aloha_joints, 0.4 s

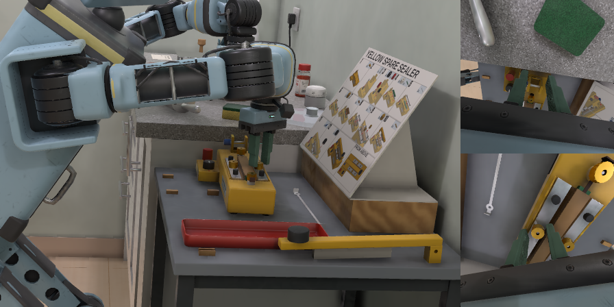R joints 134 8 -99 89 -79 83 130, 491 25 86, 0 0 -100, -77 -64 0, 30. L joints 145 55 -94 114 -72 98 -30, 453 259 186, 0 0 -100, 100 -1 0, 30. Torso joints 330. Base. Camera 217 -1636 536, 12 96 -25, 99 -10 9
[2.524, 0.962, -1.635, 1.994, -1.259, 1.710, -0.531, 0.27, 2.337, 0.143, -1.727, 1.557, -1.371, 1.450, 2.264, 0.27, 0.330, 0.000, 0.000, 0.000]

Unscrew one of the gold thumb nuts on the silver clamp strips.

[2.530, 0.961, -1.631, 1.992, -1.253, 1.716, -0.531, 0.27, 2.319, 0.151, -1.691, 1.564, -1.394, 1.479, 1.747, 0.10, 0.327, 0.000, 0.000, 0.000]
